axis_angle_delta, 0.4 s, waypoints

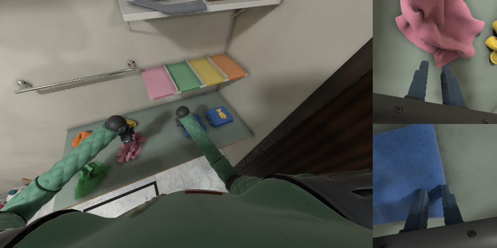R 675 -69 812, 22 -3 -97, -22 97 -8, 20. L 556 277 911, 17 4 -98, 96 22 18, 20. Base. Head -9 54. Camera 132 -7 1603, 57 -9 -82, -15 -99 0

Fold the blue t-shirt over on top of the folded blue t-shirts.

right position: 0.3 -0.5 -1.5; rotation: -0.21 0.96 -0.19 2.1; gripper: 5.2
left position: 0.0 0.0 0.0
base: 0.0 0.0 0.0
head: -0.1 -0.1
